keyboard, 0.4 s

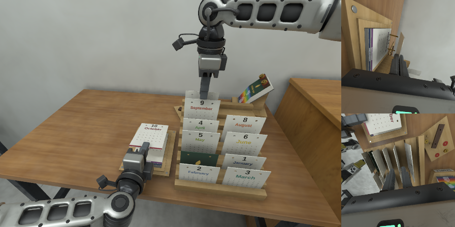R 100 234 417, 0 100 -1, 13 1 99, 18. L -81 393 344, 14 15 98, 2 -99 15, 1. Base. Head -21 37. Camera 475, 0 60 80, 100 0 0

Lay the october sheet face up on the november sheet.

R> f10 s1 L> f9 x1
